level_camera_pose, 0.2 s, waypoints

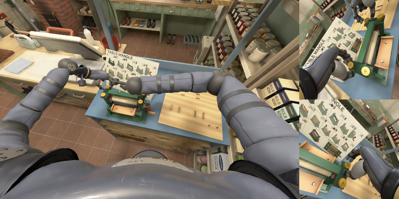R -41 525 368, 0 100 0, 27 0 96, 36, tips 15 21 125, 24 72 125, 6 72 125, -10 40 65, -22 39 59. L -266 526 416, 0 100 -1, -83 -1 -56, 36, tips 15 -21 124, 24 -72 126, 6 -72 125, -10 -41 65, -22 -39 59. Base. Camera 747, 0 85 52, 100 0 0
R490631342500600500527500596036t500500500i500500500m500500500r500500500l500500500 L434632354500600499417499444036t500500500i500500500m500500500r500500500l500500500 B500500500

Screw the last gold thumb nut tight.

R490631342501600500495500600036r500500501l501500499 L434631354500600500447500415036r500501501
